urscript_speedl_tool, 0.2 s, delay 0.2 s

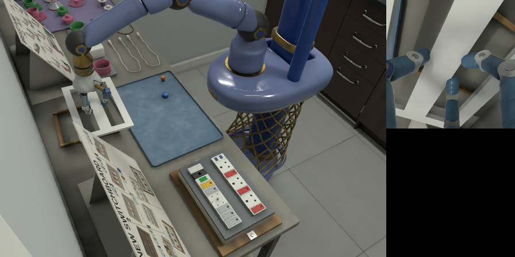R -308 847 860, -1 100 -1, -92 -1 -40, 37, tips 0 -36 147, 21 11 144, -16 13 145. Base. Camera 927, 3 74 67, 100 -5 0

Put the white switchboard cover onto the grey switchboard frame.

speedl(in_tool([0.057, -0.146, -0.040, 0.00, 0.00, 0.00]), a=5)
rq_move(216)
set_thumb([0.000, 0.000, 0.000])
set_index([0.000, 0.000, 0.000])
set_middle([0.000, 0.000, 0.000])
set_base([0.000, 0.000, 0.00])
